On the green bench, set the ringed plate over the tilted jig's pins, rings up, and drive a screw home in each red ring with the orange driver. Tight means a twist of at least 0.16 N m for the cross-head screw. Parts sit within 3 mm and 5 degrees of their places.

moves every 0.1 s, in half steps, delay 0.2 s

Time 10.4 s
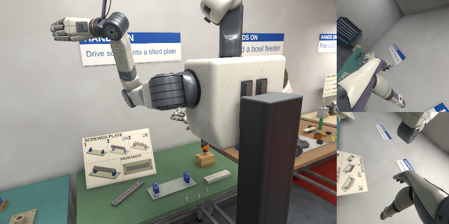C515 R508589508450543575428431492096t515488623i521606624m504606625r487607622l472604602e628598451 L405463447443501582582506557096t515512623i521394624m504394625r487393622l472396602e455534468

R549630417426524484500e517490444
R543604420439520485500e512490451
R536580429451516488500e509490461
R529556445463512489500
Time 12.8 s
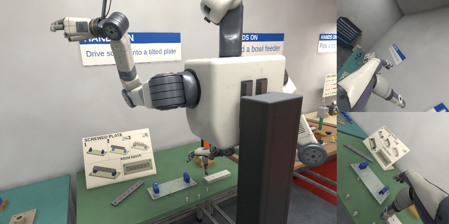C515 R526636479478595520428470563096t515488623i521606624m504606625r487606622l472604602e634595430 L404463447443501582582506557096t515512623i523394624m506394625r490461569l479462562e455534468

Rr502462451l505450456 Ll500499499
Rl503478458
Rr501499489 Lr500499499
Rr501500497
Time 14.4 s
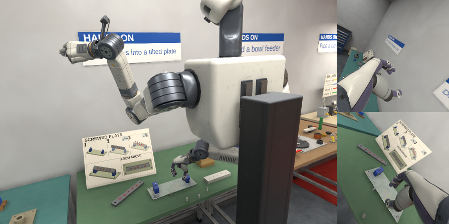C515 R499646472491599507421488561035t515520624i524569625m507573625r490540566l478539560e603605434 L401488458456525586589519541054t515487624i524418625m506417625r490460566l479461560e459555463

R475526494t500501500i500499500m500499500 L493608531476514498500e482616379
Rt500506498i499496499m500494498r500500499l500500499 L498610528478512498500e488606366
Rt500502500i500499500m500499500r501500500 L506612526478512498500e496594358
Rt501508498i499496499m500497499r500500498l501500499 L512610523480512500500e515578374
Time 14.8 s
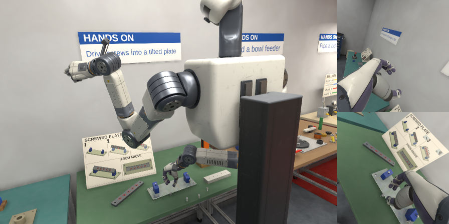C515 R489654470496600503420495560024t515527624i524565625m507566625r490540566l478539560e592605436 L399510465464541584593524528054t515488624i524419625m506419625r490460566l478461560e455577444

Rt500499501i500501501m500502501r500500499 L514610519480512500500e526566379
Ri500502500r500500501l500500501 L517612517480512500500e537554390
Rr500500501l500500501 L523612512480512498500e550546403
L529610508480512498500e555538411
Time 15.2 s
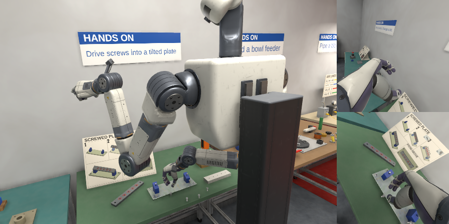C515 R489655470496600503420495560015t516532623i523562625m506563625r490540565l479539559e592606436 L401533469471553579595527517054t515488624i524419625m506419625r490460566l478461560e457593419

L535610505480512498500e541528398
L538610503480512500500e541520398
L542606498478512500500e549514413
L546604496478512498500e556510427
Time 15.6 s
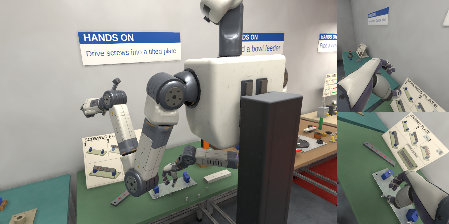C515 R489655470496600503420495560020t515529625i523565625m506565625r490540566l479539560e592605436 L406555471478565573596527505054t515488624i524419625m506419625r490460566l478461560e466601399

L548602496476512498500e544502428
L546604496474514498500e530498427
L542606498474514498500e525494438
L535608505474514498500e522496456
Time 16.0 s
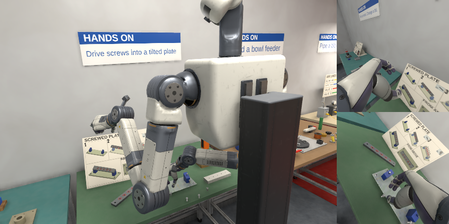C515 R489655470496600503420495560020t515529625i523565625m506565625r490540566l479539560e592605436 L415577470484575564596527493054t515488624i524419625m506419625r490460566l478461560e476603383

L527610512474514498500e516496471
L522612518474516498500
L518612521472516498500
L514614523470516499500
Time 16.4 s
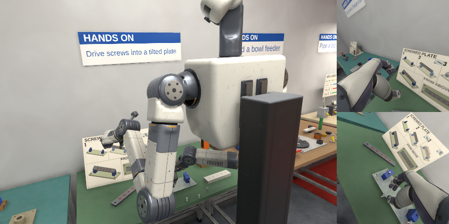C515 R489655470496600503420495560020t515529625i523565625m506565625r490540566l479539560e592605436 L423598470490586550595523479054t515488624i524419625m506419625r490460566l478461560e480602373

L512610523470516499500
L514610523470516499500e479502518
L514608523468518499500
L514608521466518499500
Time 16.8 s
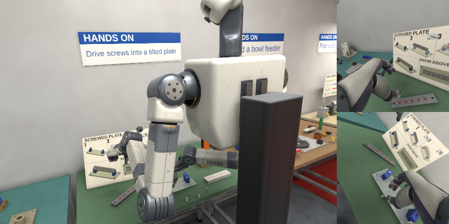C515 R489655470496600503420495560020t515529625i523565625m506565625r490540566l479539560e592605436 L426621474495594533592517465054t515488624i524419625m506419625r490460566l478461560e480602374

L512598519468518499500
L512588517472514498500
L507572513478512498500
L507552509486508499500
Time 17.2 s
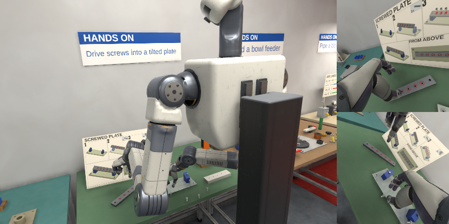C515 R489655470496600503420495560020t515529625i523565625m506565625r490540566l479539560e592606436 L429643478499599512587507451054t515488624i524419625m506419625r490460566l478461560e475603380

L505534506
L502516502498502500500
hold
hold
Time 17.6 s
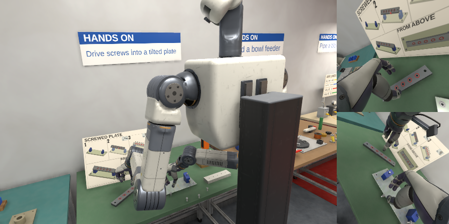C515 R489655470496600503420495560020t515529625i523565625m506565625r490540566l479539560e592606436 L430654479500600500584500446054t515488624i524419625m506419625r490460566l478461560e474603385

hold
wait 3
R500506500
R500514500
R500524500498498500500
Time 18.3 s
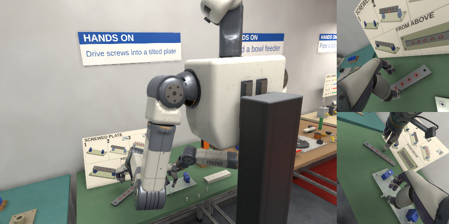C515 R489655470496600503420495560020t515529625i523565625m506565625r490540566l479539560e592606436 L430655479500600500584500445054t515488624i524419625m506419625r490460566l478461560e474603385

R498532502
R498538502
R500540502
R500534500
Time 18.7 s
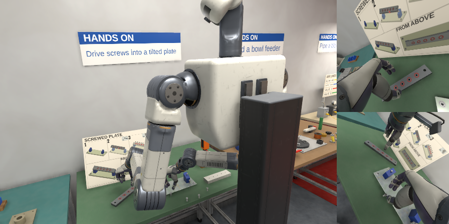C515 R489659470496600502419495559020t515529625i523565625m506565625r490540566l479539560e592606437 L430655479500600500584500445054t515488624i524419625m506419625r490460566l478461560e474603385

R500526500
R500516500
R500512500
hold
